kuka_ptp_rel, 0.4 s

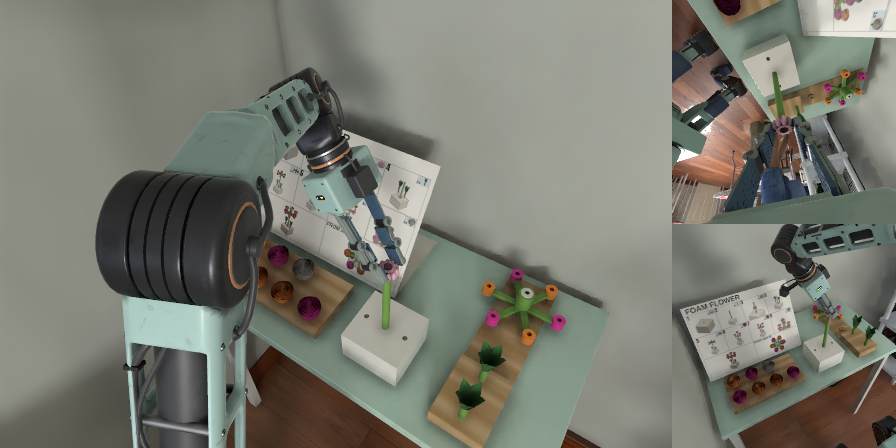R joints -22 23 5 89 -29 87 128, 478 70 267, -5 -53 -85, 100 -9 0, 34. Torso joints 229. Base. Camera 84 -157 842, 53 43 -73, 58 -81 -6

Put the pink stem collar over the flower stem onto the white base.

PTP_REL {A1 -0.05, A2 0.35, A3 -0.11, A4 1.11, A5 -0.05, A6 -1.32, A7 0.66}
GRIP(24.3)
